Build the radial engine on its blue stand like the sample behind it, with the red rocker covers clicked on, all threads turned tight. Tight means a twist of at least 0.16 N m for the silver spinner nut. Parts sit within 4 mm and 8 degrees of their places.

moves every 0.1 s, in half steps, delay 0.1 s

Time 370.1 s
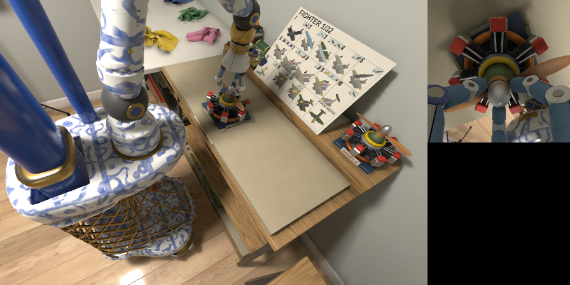C554 R529621401499600500458500409034t500475646i521512646m479513646e472514364

R500498500500478500500i497498500
R500500500500496500500t500504500i496498500m504498500
Rt500504500i496498500m504498500
Rt500499500i499500500m501500500
Rt500506497i491495495m510494495
Rt500514493i481489489m519489488
R500500500500502500500t500519490i475486484m525486483
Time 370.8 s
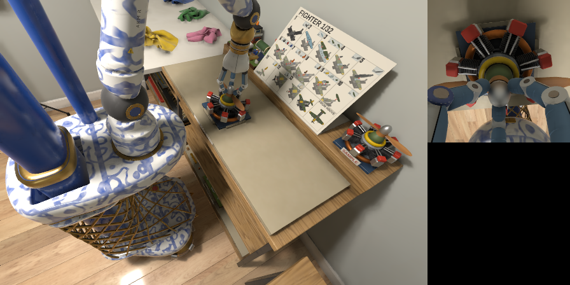C554 R529621401499600500484500401025t500480646i518510646m483510647e472514364

R500498500500516500500m524487484
R500498500500530500500m524487485
R500498500500536500500
R500498500500536500500
R500498500500536500500i475490485m521484486
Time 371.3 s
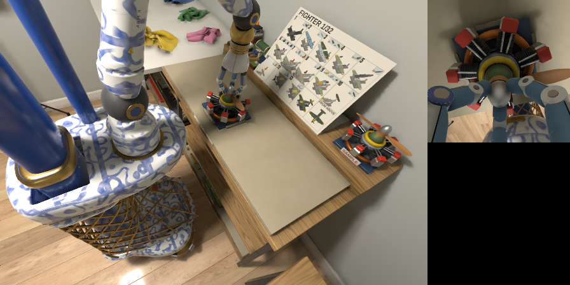C554 R529621401499600500466500406022t500482645i518508646m485511645e472514364

R500498500500534500500t500513494i480492490m516487490
R502498500500522500500t500504498i492499497m505495497
Rt500499500i499502500m498499500
Rt500498500i500503500m497498500
Rt500498500i501503500m497498500
